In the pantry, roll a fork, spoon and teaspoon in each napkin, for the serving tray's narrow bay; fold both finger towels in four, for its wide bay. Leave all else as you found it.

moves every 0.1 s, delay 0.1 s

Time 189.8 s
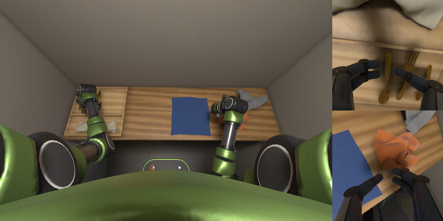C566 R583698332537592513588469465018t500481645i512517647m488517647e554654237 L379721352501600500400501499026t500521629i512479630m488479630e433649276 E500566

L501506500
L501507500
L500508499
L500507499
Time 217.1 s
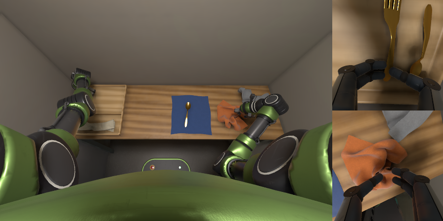C566 R619701334521597514595484472018t500481645i512517647m488517647e567657258 L367724381500600500400500506005t500511626i512490629m488489628e418628311 E500566

hold
hold
hold
hold
hold
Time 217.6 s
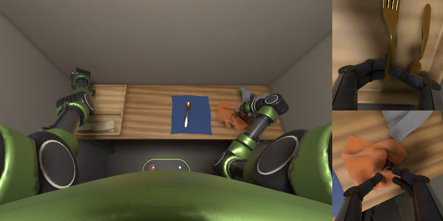C566 R619701334521597514595484472018t500481645i512517647m488517647e567657258 L367724381500600500400500506005t500511626i512490629m488489628e418627312 E500566

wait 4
L499500498
hold
L499499497
L500498497
hold
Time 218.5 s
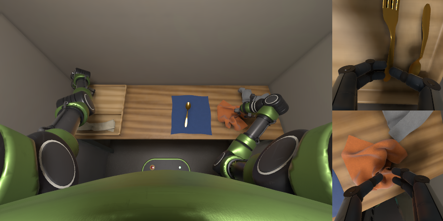C566 R619701334521597514595484472018t500481645i512517647m488517647e567657258 L367724381500600500400500506005t500511627i512490629m488489628e418628311 E500566

hold
Lt500492496i500505498m500506499
hold
hold
